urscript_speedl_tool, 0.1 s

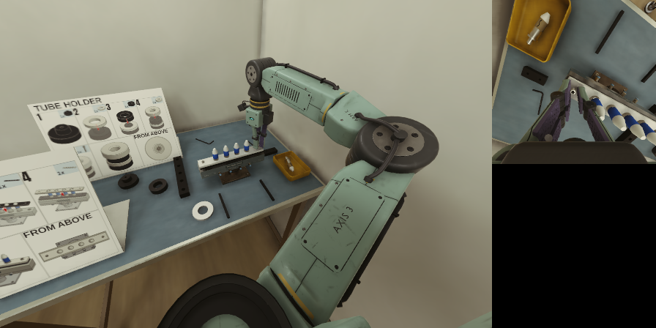R 45 372 517, 0 100 0, -61 0 -79, 11. Base. Head -16 43. Camera 494, 0 68 73, 100 0 0

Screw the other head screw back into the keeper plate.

speedl(in_tool([0.006, -0.010, 0.000, -0.01, 0.00, -2.15]), a=5)
rq_move(223)
set_base([0.000, 0.000, 0.00])
set_head([0.00, 0.00])
